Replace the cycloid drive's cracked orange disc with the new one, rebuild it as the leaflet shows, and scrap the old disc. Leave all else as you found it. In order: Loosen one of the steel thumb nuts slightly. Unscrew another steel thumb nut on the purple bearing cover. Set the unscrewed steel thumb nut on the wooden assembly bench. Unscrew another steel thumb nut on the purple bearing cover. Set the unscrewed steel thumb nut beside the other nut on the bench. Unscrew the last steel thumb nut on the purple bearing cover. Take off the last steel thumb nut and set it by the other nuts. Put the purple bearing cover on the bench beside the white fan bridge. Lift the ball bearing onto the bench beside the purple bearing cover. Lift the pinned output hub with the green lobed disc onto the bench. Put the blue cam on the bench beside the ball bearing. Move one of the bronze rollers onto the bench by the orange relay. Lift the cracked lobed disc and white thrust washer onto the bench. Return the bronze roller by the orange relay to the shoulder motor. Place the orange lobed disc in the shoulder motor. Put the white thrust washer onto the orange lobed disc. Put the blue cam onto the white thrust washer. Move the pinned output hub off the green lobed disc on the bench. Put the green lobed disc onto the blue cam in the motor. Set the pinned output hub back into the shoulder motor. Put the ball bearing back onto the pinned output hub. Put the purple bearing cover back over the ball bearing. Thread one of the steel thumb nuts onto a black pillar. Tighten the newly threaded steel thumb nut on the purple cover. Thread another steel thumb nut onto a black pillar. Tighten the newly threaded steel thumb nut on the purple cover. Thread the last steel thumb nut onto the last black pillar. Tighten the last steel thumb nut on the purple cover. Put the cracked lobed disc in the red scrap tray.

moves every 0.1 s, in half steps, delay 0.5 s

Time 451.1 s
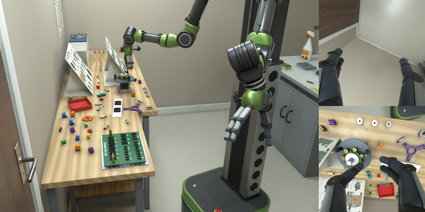C526 R448664743500600500538500408036t500473645i512526647m488526646e539607704 L564618443485588455588533535126t500575645i512426647m488426647e591587538

R487512524
R495518513
R498520508
R502520503
R503516501
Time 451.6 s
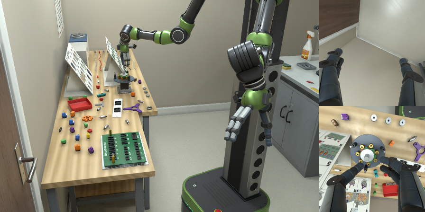C526 R442664754500600500542500409036t500473645i512526646m488526646e531603710 L564618443485588455588533535126t500575645i512426647m488426647e591587538

R503512501
R502508499
hold
hold
hold
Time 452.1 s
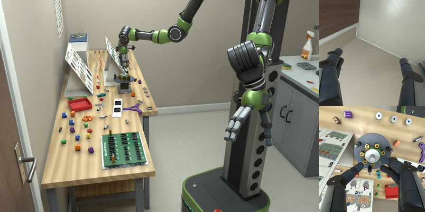C526 R440668758500600500543499410036t500473645i512526646m488526646e528601712 L564618443485588455588533535126t500575645i512426647m488426647e591587538

hold
hold
hold
R503498501
hold
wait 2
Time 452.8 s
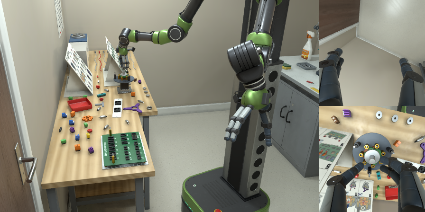C526 R440669757500600500543500410036t500473645i512526646m488526646e528601712 L564618443485588455588533535126t500575645i512426647m488426647e591587538

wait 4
R501502502
R501504502
R499508503
R499512503
R499514503
R499516503
R501516502
R500516500
R500516500
R503516501
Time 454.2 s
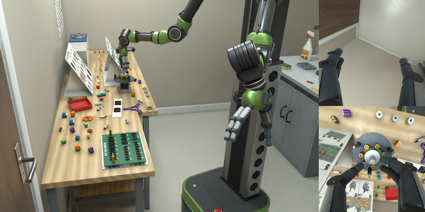C526 R440671758500600500543500410036t500473645i512526646m488526646e527601712 L564618443485588455588533535126t500575645i512426647m488426647e591587538

R503516501
R503514501
R501510502
R503508501
hold
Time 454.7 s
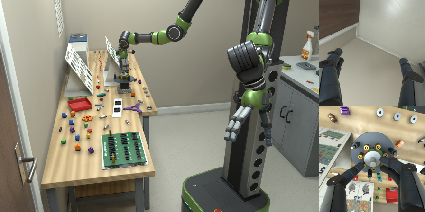C526 R439675758500600500543500410036t500473645i512526646m488526646e526600712 L564618443485588455588533535126t500575645i512426647m488426647e591587538

R503504501
hold
R501500502
hold
hold
